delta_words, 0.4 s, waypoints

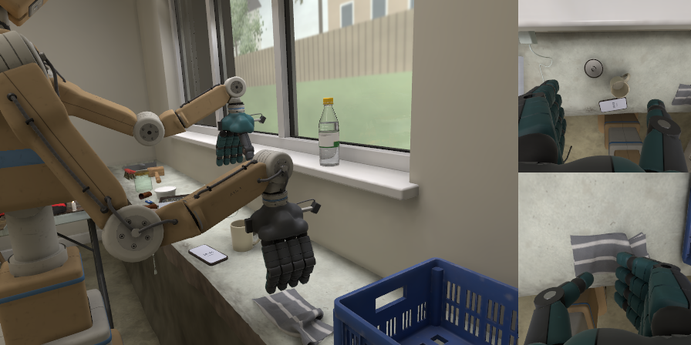R 27 429 797, 3 100 2, 35 1 -94, 40, tips 0 -35 180, 43 32 183, 14 32 183, -14 32 183, -43 32 183. L -85 243 1289, 0 100 0, 49 0 -87, 156, tips 0 97 180, 43 -93 183, 14 -93 183, -14 -93 183, -43 -93 183. Camera 547, -1 22 98, 100 6 0

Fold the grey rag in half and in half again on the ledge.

R right 41 down 77 near 20 tipnear 1 ccw 3 tipleft 2 close 1t500500500i500499500m500499500r500499500l500499500 L right 0 tipaway 0
